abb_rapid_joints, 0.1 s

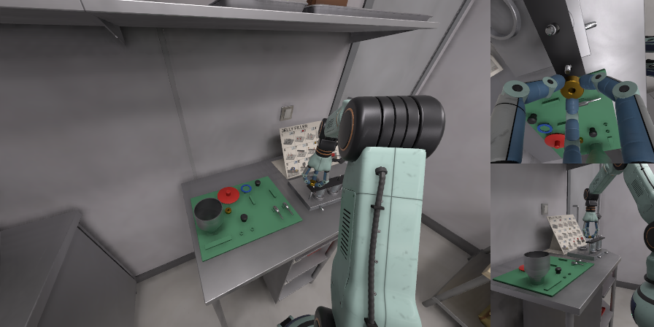R joints 45 24 91 6 60 -171, 366 -362 161, 0 1 -100, -54 84 0, 23, tips 0 -19 145, 16 9 145, -18 10 145. Torso joints 280. Base. Camera 48 167 665, 70 -39 -60, -49 -87 0
MoveAbsJ [44.9,23.7,91.0,6.5,60.2,-170.7], vmax, fine, tool0;
g_MoveTo 22.5;
Set_thumb [0.0,-18.8,145.4];
Set_index [16.2,9.3,145.3];
Set_middle [-17.6,10.0,145.5];
Set_torso [280.0];
Set_base [0.0,0.0,0.0];

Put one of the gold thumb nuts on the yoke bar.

MoveAbsJ [46.0,25.3,89.2,6.4,60.3,-171.7], vmax, fine, tool0;
g_MoveTo 8.0;
Set_thumb [0.0,-5.9,139.4];
Set_index [-0.8,0.5,136.3];
Set_middle [0.3,-0.2,135.5];
Set_base [-0.1,-0.1,0.0];
